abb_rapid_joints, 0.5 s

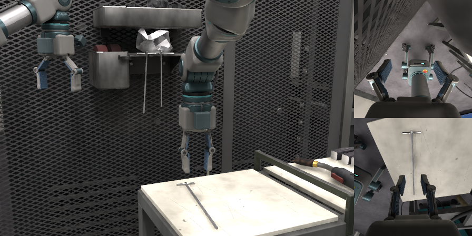R joints 51 38 -82 72 62 -63 -1, 485 -275 588, 0 -1 -100, 64 -77 1, 38. L joints 18 -18 -8 98 -17 -115 6, 445 81 740, 0 0 -100, 0 -100 0, 96. Torso joints 329. Camera -263 -588 861, 88 43 -20, 44 -90 0
T_ROB_R: MoveAbsJ [51.1,38.2,-82.1,72.1,61.9,-62.9,-1.0], vmax, fine, tool0;
T_ROB_R: g_MoveTo 38.0;
T_ROB_L: MoveAbsJ [18.3,-18.3,-8.2,98.3,-16.9,-115.3,5.7], vmax, fine, tool0;
T_ROB_L: g_MoveTo 96.0;
Set_torso [329.4];

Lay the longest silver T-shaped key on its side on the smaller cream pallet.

T_ROB_R: MoveAbsJ [52.8,40.9,-81.0,77.7,62.7,-66.9,0.5], vmax, fine, tool0;
